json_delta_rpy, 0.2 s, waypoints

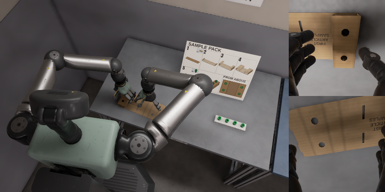R 457 -184 78, 1 5 -100, 34 94 5, 126, tips 0 -76 145, 23 74 147, 0 74 147, -23 74 147. L 483 -37 79, -2 -5 -100, 34 94 -5, 69, tips 0 44 145, 23 -43 147, 0 -43 147, -23 -43 147. Base. Camera -166 -339 1348, 46 13 -88, 17 -98 -5

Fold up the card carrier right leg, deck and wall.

{"right": {"position": {"x": -0.5, "y": -2.1, "z": -0.3}, "rotation": {"roll": 0.2, "pitch": 0.0, "yaw": 0.0}, "thumb": {"thumb_x": 0.0, "thumb_y": 1.0, "thumb_z": 0.2}, "index": {"index_x": 0.0, "index_y": 0.2, "index_z": 0.4}, "middle": {"middle_x": 0.0, "middle_y": 0.3, "middle_z": 0.4}, "ring": {"ring_x": 0.0, "ring_y": -0.1, "ring_z": 0.1}}, "left": {"position": {"x": -0.6, "y": -2.3, "z": 0.0}, "rotation": {"roll": 0.2, "pitch": 0.0, "yaw": 0.0}, "thumb": {"thumb_x": 0.0, "thumb_y": -0.4, "thumb_z": 0.0}, "index": {"index_x": 0.0, "index_y": -0.4, "index_z": 0.0}, "middle": {"middle_x": 0.0, "middle_y": 0.4, "middle_z": -0.1}, "ring": {"ring_x": 0.0, "ring_y": -0.5, "ring_z": 0.0}}, "base": {"forward": 1.1, "left": -1.1, "turn_left": -5.2}}
